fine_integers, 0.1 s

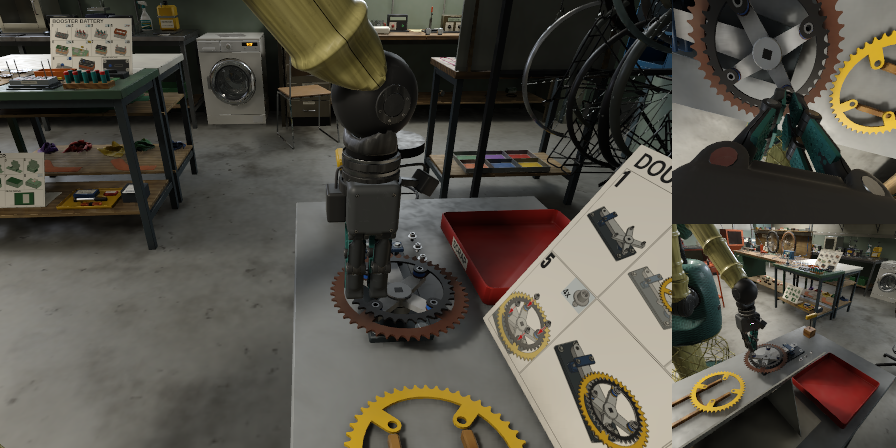R 473 -509 983, 0 0 -100, -80 -59 0, 8. Base. Camera 75 -714 1312, 74 47 -48, 53 -85 0
47315,-50899,98252,-28012,14143,-14,814,0,0,0

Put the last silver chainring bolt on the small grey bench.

47779,-50746,98914,-26954,16061,-13,719,-1,1,-1
